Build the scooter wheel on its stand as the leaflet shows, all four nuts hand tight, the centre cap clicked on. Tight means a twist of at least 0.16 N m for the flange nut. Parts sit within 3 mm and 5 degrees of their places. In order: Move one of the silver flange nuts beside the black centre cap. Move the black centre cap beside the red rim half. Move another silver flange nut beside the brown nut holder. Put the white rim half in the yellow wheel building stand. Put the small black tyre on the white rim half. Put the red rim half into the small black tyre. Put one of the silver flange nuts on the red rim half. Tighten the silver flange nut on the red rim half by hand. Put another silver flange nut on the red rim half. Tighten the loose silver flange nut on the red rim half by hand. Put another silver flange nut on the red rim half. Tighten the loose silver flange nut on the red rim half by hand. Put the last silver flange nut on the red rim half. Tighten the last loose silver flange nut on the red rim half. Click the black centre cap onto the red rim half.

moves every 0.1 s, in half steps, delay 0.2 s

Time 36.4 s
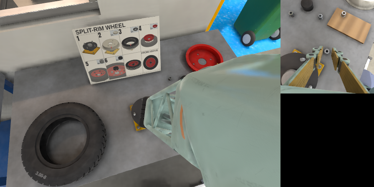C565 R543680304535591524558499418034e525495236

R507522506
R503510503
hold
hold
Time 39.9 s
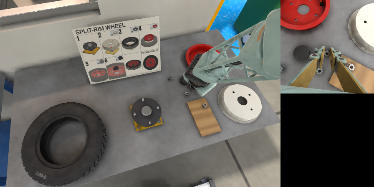C565 R585686345535591524558499418018e552510260

hold
hold
hold
hold
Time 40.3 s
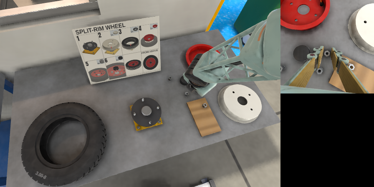C565 R585686345535591524558499418033e552510260

hold
R497478497
R496456491500500500540
R512452479496492499540
R532468474490484497540
R541484472484476498540
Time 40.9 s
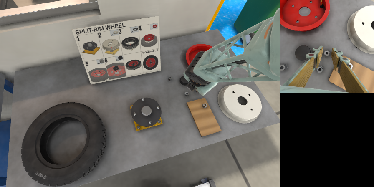C565 R585681344535590524558500418034e551507257

R540492476480468496538
R540494478480464496500
R538494477480464496500
R537494479480464498500
